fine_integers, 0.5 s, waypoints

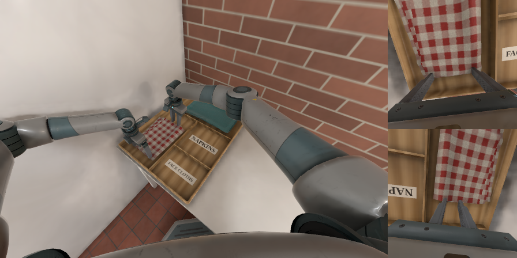R 739 37 857, 8 7 -99, 69 72 11, 35. L 577 239 822, 0 0 -100, -68 -73 0, 121. Base. Head -7 51. Camera 131 -8 1519, 63 -7 -78, -11 -99 0
73880,3688,85662,11507,28735,1514,3532,57653,23924,82207,29173,-11554,54,12052,0,0,0,-1137,8838

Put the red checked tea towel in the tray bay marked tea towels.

71452,2414,83639,11682,29151,53,3532,57485,24038,81485,29197,-11611,-72,12047,-1,2,-3,-1137,8838
